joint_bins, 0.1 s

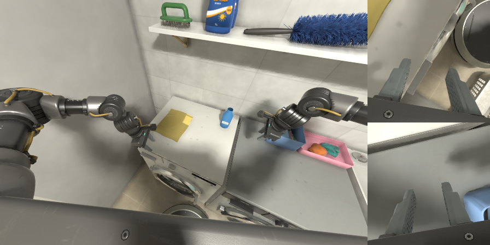R joints 89 55 -102 105 -66 -11 68, 532 -371 462, 23 7 -97, 92 -35 19, 36. L joints 82 45 -103 117 -58 -11 65, 447 214 419, 6 -29 -96, -100 3 -7, 49. Torso joints 865. Base. Head 5 50. Camera 127 7 1007, 64 6 -77, 9 -100 0

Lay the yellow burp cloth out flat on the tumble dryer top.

128 119 128 131 126 129 139 83 128 127 128 122 128 131 121 114 129 128 128 128 128 128
